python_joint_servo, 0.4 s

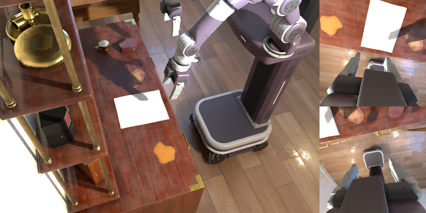R joints -20 18 17 90 0 55 20, 447 -46 1064, 0 0 -100, 0 -100 0, 94. L joints 4 28 19 91 2 27 -6, 539 219 983, 25 0 -97, 0 -100 0, 72. Torso joints 731. Camera 822 935 1926, -19 -56 -81, -95 31 1
right.servo_j([-0.355, 0.319, 0.291, 1.572, -0.002, 0.959, 0.357])
right.gripper.move(0.094)
left.servo_j([0.072, 0.491, 0.327, 1.589, 0.043, 0.479, -0.105])
left.gripper.move(0.072)
torso.move(0.731)

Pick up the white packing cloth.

right.servo_j([-0.355, 0.319, 0.291, 1.572, -0.001, 0.960, 0.356])
left.servo_j([0.008, 0.787, 0.275, 1.279, 0.025, 0.424, -0.026])
